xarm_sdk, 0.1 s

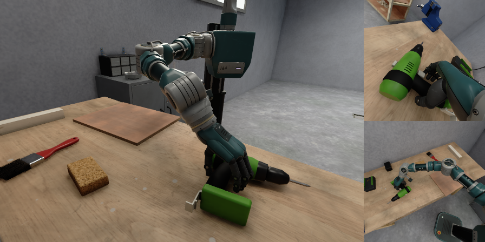R 690 -195 32, 1 0 -100, 56 83 1, 61, tips 14 10 124, 21 90 126, 4 80 125, -13 81 122, -28 84 110. Camera 1048 -353 337, -91 13 -40, 13 99 3
arm.set_servo_cartesian([690.5, -195.2, 31.8, 179.6, 0.6, 146.1])
arm.set_gripper_position(538)
arm.move_thumb(14.4, 9.5, 124.1)
arm.move_index(21.1, 90.5, 125.6)
arm.move_middle(4.2, 80.1, 124.9)
arm.move_ring(-12.8, 81.2, 122.1)
arm.move_little(-28.2, 83.8, 109.5)

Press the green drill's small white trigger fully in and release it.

arm.set_servo_cartesian([699.8, -201.4, 24.7, 179.9, 0.5, 147.0])
arm.set_gripper_position(743)
arm.move_thumb(14.8, -1.9, 123.9)
arm.move_index(20.6, 101.4, 125.0)
arm.move_middle(4.2, 93.1, 125.5)
arm.move_ring(-12.7, 94.3, 122.1)
arm.move_little(-27.1, 92.2, 108.5)
